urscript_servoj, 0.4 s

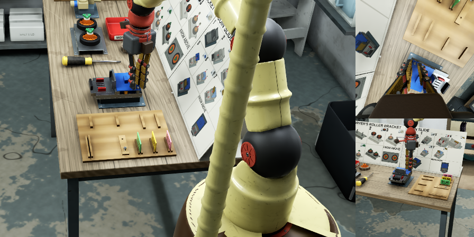R joints 5 32 26 74 -1 48 168, 684 -75 81, 0 0 -100, -14 99 0, 17. Torso joints 254. Base. Camera -655 734 1113, 65 -48 -60, -53 -84 10
servoj([0.0796, 0.5501, 0.4575, 1.2979, -0.0249, 0.8384, 2.9348])
rq_move(222)
set_torso([0.254])
set_base([0.000, 0.000, 0.0000])

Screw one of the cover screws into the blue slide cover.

servoj([0.0785, 0.5394, 0.4557, 1.3035, -0.0220, 0.8434, 2.7133])
